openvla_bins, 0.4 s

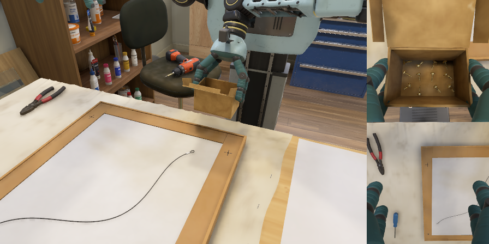R -240 -264 586, 0 82 57, 92 22 -32, 112, tips 19 -66 131, 19 66 131, -19 66 131, -19 -66 131. L 87 -78 686, -25 97 4, -90 -25 36, 95, tips 19 56 132, 19 -55 133, -19 -55 133, -19 56 133. Camera 437, 0 -82 -57

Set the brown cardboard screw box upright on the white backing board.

128 128 128 128 128 128 255 128 128 128 128 128 128 128 128 128 128 128 128 102 143 106 127 146 141 182 128 128 128 128 128 128 128 128 128 128 128 128
